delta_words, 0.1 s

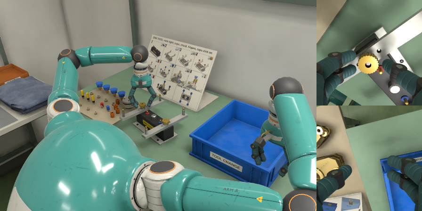R 292 591 626, 0 100 0, -61 0 79, 51, tips 0 -34 145, 12 34 147, -12 34 147. L -99 679 1134, -2 100 0, 100 2 -4, 37, tips 0 28 145, 12 -27 147, -12 -27 146. Camera 774, -2 52 85, 100 4 0

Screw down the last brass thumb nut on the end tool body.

R right 0t500500500i500500500m500500500 L left 1 ccw 26t500500500i500500500m500500500
